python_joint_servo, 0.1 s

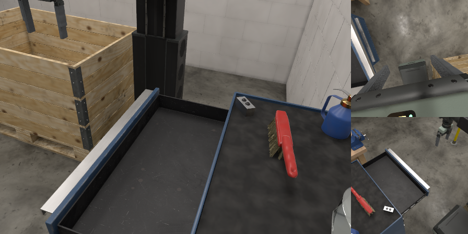R joints 5 111 0 -90 -5, 678 -56 1162, 0 0 -100, 0 -100 0, 110. Torso joints 919. Camera 1358 575 1456, -78 -23 -58, -31 95 6
arm.servo_j([0.089, 0.111, 0.000, -1.571, -0.089])
arm.gripper.move(0.110)
torso.move(0.919)

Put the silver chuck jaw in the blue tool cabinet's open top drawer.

pass
